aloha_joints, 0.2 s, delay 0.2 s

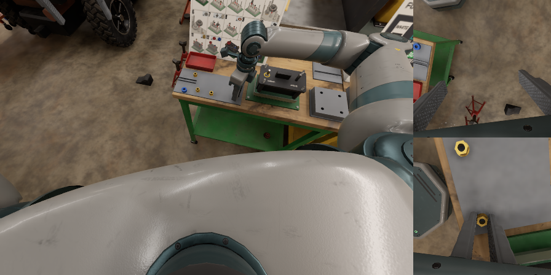R joints 71 47 -81 123 76 -92 -152, 494 -218 15, 0 0 -100, 72 -70 0, 20. L joints 108 39 -90 85 -77 103 -133, 657 268 294, 0 0 -100, 0 100 0, 128. Torso joints 677. Head -10 69. Camera 111 -10 550, 35 -6 -93, -17 -98 0
[1.882, 0.684, -1.565, 1.479, -1.348, 1.792, -2.321, 1.00, 1.242, 0.828, -1.422, 2.146, 1.333, -1.612, -2.645, 0.15, 0.677, -0.176, 1.201]

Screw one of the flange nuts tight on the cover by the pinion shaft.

[1.882, 0.684, -1.565, 1.479, -1.348, 1.792, -2.321, 1.00, 1.243, 0.829, -1.421, 2.144, 1.335, -1.612, -2.648, 0.00, 0.677, -0.176, 1.201]
